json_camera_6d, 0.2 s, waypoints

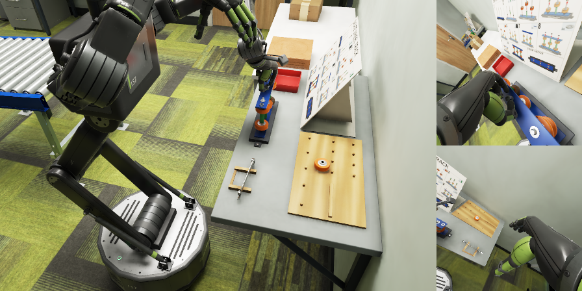R 13 -234 738, 3 74 67, 96 16 -22, 96, tips 15 -12 123, 21 106 124, 4 106 125, -13 107 122, -28 104 102. L 171 -200 1197, 3 75 67, -56 57 -61, 11, tips 17 -29 106, 17 -66 108, 7 -43 73, -10 -39 64, -22 -39 58. Base. Camera 1599, -3 -75 -67
{"right": {"position": [0.013, -0.234, 0.738], "rotation": [0.274, -0.649, 0.710, 0.961, 0.162, -0.223], "gripper": 0.096, "thumb": [0.015, -0.012, 0.123], "index": [0.021, 0.106, 0.124], "middle": [0.004, 0.106, 0.125], "ring": [-0.013, 0.107, 0.122], "little": [-0.028, 0.104, 0.102]}, "left": {"position": [0.171, -0.200, 1.197], "rotation": [0.830, 0.351, -0.433, -0.557, 0.566, -0.608], "gripper": 0.011, "thumb": [0.017, -0.029, 0.106], "index": [0.017, -0.066, 0.108], "middle": [0.007, -0.043, 0.073], "ring": [-0.010, -0.039, 0.064], "little": [-0.022, -0.039, 0.058]}, "base": [0.000, 0.000, 0.000]}

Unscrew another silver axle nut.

{"right": {"position": [0.013, -0.235, 0.738], "rotation": [0.274, -0.649, 0.710, 0.961, 0.162, -0.222], "gripper": 0.096, "thumb": [0.015, -0.012, 0.123], "index": [0.021, 0.106, 0.124], "middle": [0.004, 0.106, 0.125], "ring": [-0.013, 0.107, 0.122], "little": [-0.028, 0.104, 0.102]}, "left": {"position": [0.172, -0.200, 1.198], "rotation": [0.456, 0.582, -0.673, -0.889, 0.325, -0.322], "gripper": 0.011, "thumb": [0.017, -0.029, 0.106], "index": [0.017, -0.066, 0.107], "middle": [0.007, -0.043, 0.074], "ring": [-0.010, -0.039, 0.064], "little": [-0.021, -0.039, 0.059]}, "base": [0.000, 0.000, 0.000]}
